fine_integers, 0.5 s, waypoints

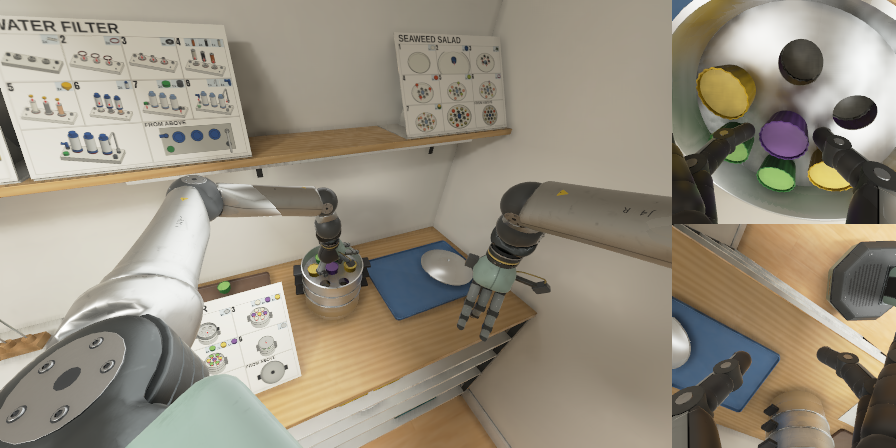R 618 -33 281, 0 0 -100, -100 -5 0, 62, tips 0 -41 145, 23 100 132, 0 39 146, -23 100 132. L 582 392 175, 23 10 -97, -96 20 -20, 54, tips 0 37 145, 23 -102 129, 0 -35 146, -23 -103 129. Base. Head 36 35. Camera 128 54 772, 66 47 -58, 58 -81 0
61831,-3254,28104,-22735,21671,81,6160,0,-4060,14514,2303,9961,13186,0,3871,14624,-2303,9958,13188,58209,39232,17526,-18499,22345,-1031,5414,0,3678,14457,2303,-10246,12934,0,-3507,14616,-2303,-10270,12914,0,0,0,6212,6185

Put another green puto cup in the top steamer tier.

61849,-3263,28096,-22712,21674,103,6158,0,-4053,14523,2303,10247,12902,0,3873,14627,-2303,10247,12902,57739,39213,20385,-18498,22344,-1034,5776,0,3872,14457,2303,-10236,12945,0,-3701,14616,-2303,-10253,12943,-1,11,-1,6191,6190
